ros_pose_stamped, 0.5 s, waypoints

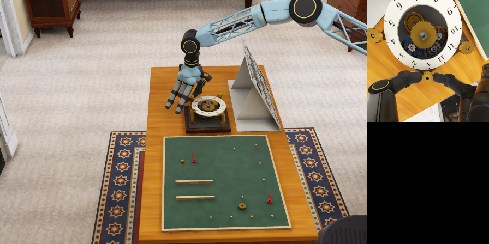R 917 -209 90, 0 0 -100, 48 88 0, 22, tips 0 -25 158, 30 124 157, 0 20 160, -30 121 160. Camera 600 1388 1205, 17 -78 -61, -98 -21 -1
pose: {position: {x: 0.9173, y: -0.2088, z: 0.0896}, orientation: {x: 0.246, y: 0.969, z: 0.001, w: 0.001}}
gripper: {position: 0.0223}
thumb: {thumb_x: 0.0000, thumb_y: -0.0252, thumb_z: 0.1578}
index: {index_x: 0.0303, index_y: 0.1244, index_z: 0.1571}
middle: {middle_x: 0.0000, middle_y: 0.0204, middle_z: 0.1603}
ring: {ring_x: -0.0303, ring_y: 0.1208, ring_z: 0.1605}

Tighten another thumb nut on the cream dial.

pose: {position: {x: 0.9174, y: -0.2090, z: 0.0897}, orientation: {x: 0.372, y: 0.928, z: 0.001, w: -0.002}}
gripper: {position: 0.0047}
thumb: {thumb_x: 0.0000, thumb_y: -0.0183, thumb_z: 0.1550}
index: {index_x: 0.0303, index_y: 0.1102, index_z: 0.1683}
middle: {middle_x: 0.0000, middle_y: 0.0100, middle_z: 0.1552}
ring: {ring_x: -0.0303, ring_y: 0.1099, ring_z: 0.1689}
